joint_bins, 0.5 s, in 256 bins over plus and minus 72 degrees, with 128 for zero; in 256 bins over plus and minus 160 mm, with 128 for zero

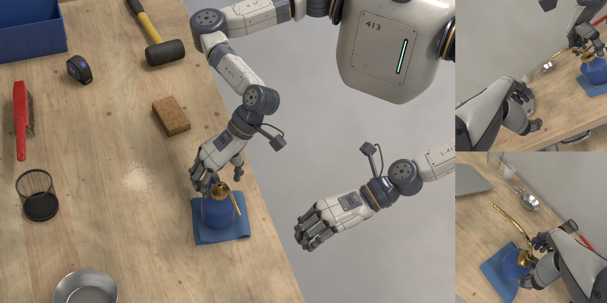R joints 79 46 -79 105 45 -92 89, 517 -193 129, 4 3 -100, 84 -54 2, 66, tips 15 6 124, 21 87 126, 4 88 126, -12 87 121, -28 89 109. L joints 113 37 -131 97 20 -6 90, 562 45 162, 31 -28 -91, -68 60 -42, 44, tips 15 -17 125, 21 -76 125, 4 -77 126, -13 -77 121, -28 -79 109. Torso joints 637. Camera 1385 273 1436, -56 -29 -77, -47 88 1

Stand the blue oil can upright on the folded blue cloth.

145 130 140 129 145 110 117 176 128 128 128 128 128 128 128 128 128 128 128 128 128 128 128 129 128 128 128 128 128 128 117 128 128 128 128 128 128 128 128 128 128 128 128 128 128 128 127
